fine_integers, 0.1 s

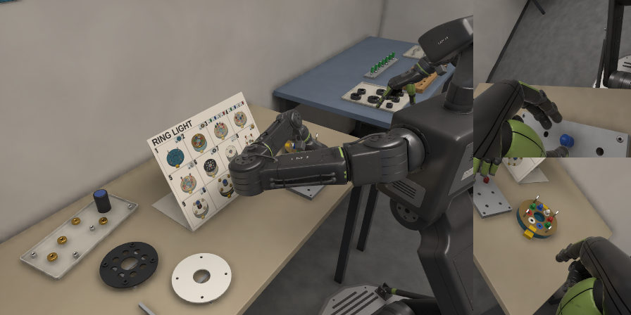R 328 -231 1040, 0 2 -100, 71 71 1, 72, tips 15 -12 123, 15 105 124, 7 44 75, -10 40 66, -21 39 60. L 319 132 893, 0 0 -100, 50 86 0, 28, tips 15 -25 124, 24 -68 125, 6 -69 125, -10 -40 66, -22 -39 60. Base. Camera -367 868 1614, 71 -44 -55, -54 -84 -2
32798,-23103,103972,-11988,-28943,-223,7151,1529,-1195,12300,1488,10537,12360,656,4376,7488,-1029,3986,6649,-2133,3873,5953,31941,13193,89296,-8170,-30335,-63,2793,1477,-2537,12403,2404,-6806,12526,592,-6854,12517,-969,-4026,6592,-2152,-3905,5999,0,0,0

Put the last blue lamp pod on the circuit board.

32791,-23084,103977,-11989,-28946,-213,7167,1583,-1212,12294,1474,10567,12421,659,4375,7476,-1035,3994,6651,-2094,3871,5931,32046,13407,88104,-8167,-30337,-68,2777,1463,-2549,12402,2405,-6800,12528,591,-6847,12520,-968,-4027,6568,-2138,-3908,5953,0,-4,1
